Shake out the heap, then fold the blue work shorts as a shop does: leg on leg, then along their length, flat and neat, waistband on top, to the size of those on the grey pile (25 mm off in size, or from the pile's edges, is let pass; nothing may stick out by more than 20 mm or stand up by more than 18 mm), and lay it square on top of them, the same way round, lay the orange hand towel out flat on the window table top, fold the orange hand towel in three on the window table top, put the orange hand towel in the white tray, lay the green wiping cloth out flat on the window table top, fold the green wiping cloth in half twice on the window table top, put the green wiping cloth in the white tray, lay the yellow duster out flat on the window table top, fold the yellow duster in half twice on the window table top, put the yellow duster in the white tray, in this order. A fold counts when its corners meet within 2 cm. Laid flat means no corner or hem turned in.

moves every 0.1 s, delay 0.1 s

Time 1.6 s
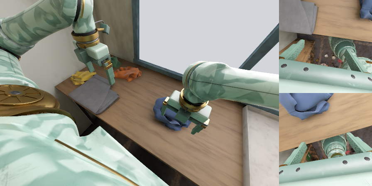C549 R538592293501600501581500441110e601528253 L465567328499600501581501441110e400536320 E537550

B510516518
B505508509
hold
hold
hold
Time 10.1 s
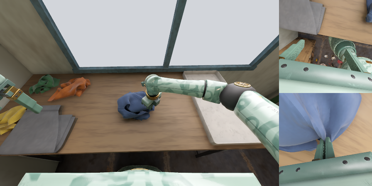C551 R519639331499600501571500570003e582567302 L415566286499600500600501501110e365536241 E500552

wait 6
R500490500501501501500
R499478500502502502500
R497465501504503503500
R496456501504504504500
R495450502505505504500
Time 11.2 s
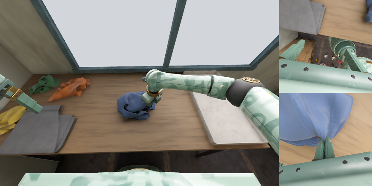C551 R518628331495600505574500568003e585563302 L415566286499600500600501501110e365536241 E500552

R495449503505505504500
R495449503505504505500
R495450504506504505500
R494452506509504506500
R493454507511504508500
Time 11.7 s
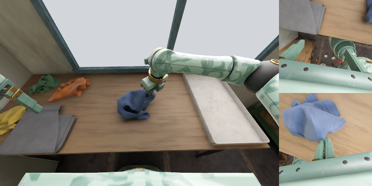C551 R515601333488598517579499561003e590548305 L415566286499600500600501501110e365536241 E500552

R494454508513503509500
R495453508514503509500
R494453508514503509500
R492453507514503508500e505487498
R493454507514503508500
